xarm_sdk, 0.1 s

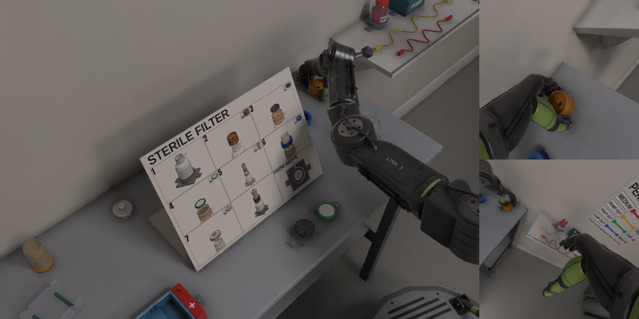R 520 -246 1111, 0 1 -100, 97 25 0, 96, tips 15 -12 123, 21 106 124, 4 106 125, -13 107 122, -28 104 102. L 723 129 816, 0 -1 -100, -100 0 0, 70, tips 15 -4 124, 21 -89 126, 4 -89 126, -12 -90 121, -27 -92 108. Base. Camera -212 759 1792, 60 -24 -76, -38 -93 0
right.set_servo_cartesian([520.0, -245.8, 1111.2, -180.0, -0.3, 104.5])
right.set_gripper_position(850)
right.move_thumb(15.0, -12.0, 123.1)
right.move_index(21.1, 105.7, 124.2)
right.move_middle(4.0, 106.2, 125.3)
right.move_ring(-12.5, 106.7, 121.6)
right.move_little(-28.2, 104.4, 102.2)
left.set_servo_cartesian([723.3, 129.5, 815.7, -179.8, -0.3, -90.0])
left.set_gripper_position(619)
left.move_thumb(15.2, -4.2, 124.3)
left.move_index(21.0, -89.1, 125.5)
left.move_middle(4.2, -89.2, 125.6)
left.move_ring(-12.2, -89.9, 121.5)
left.move_little(-27.4, -91.5, 108.4)
base.move(0.0, 0.0, 0.0)

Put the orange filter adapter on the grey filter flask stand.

right.set_servo_cartesian([520.1, -245.9, 1111.1, -180.0, -0.3, 104.5])
left.set_servo_cartesian([723.8, 129.0, 814.4, -179.8, -0.3, -90.0])
left.move_thumb(15.3, -3.9, 124.3)
left.move_index(20.9, -89.5, 125.8)
left.move_middle(4.2, -88.8, 125.6)
left.move_ring(-12.3, -89.7, 121.5)
left.move_little(-27.6, -92.4, 108.7)
base.move(0.0, 0.1, 0.0)
